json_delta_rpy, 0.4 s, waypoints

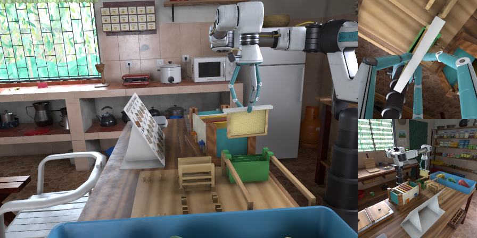R 478 -48 291, 0 0 -100, -28 -96 0, 19, tips 0 -16 201, 13 9 200, -13 9 199. Base. Camera 1018 672 496, -36 -90 -26, -92 38 -4

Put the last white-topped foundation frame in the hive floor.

{"arm": {"position": {"x": -47.3, "y": -162.8, "z": 24.0}, "rotation": {"roll": -0.4, "pitch": 0.1, "yaw": 3.1}, "grip": 0.03, "thumb": {"thumb_x": 0.0, "thumb_y": 20.5, "thumb_z": -6.9}, "index": {"index_x": -6.5, "index_y": -13.7, "index_z": -4.3}, "middle": {"middle_x": 6.4, "middle_y": -13.8, "middle_z": -4.4}}, "base": {"forward": 0.0, "left": 0.2, "turn_left": 0.0}}
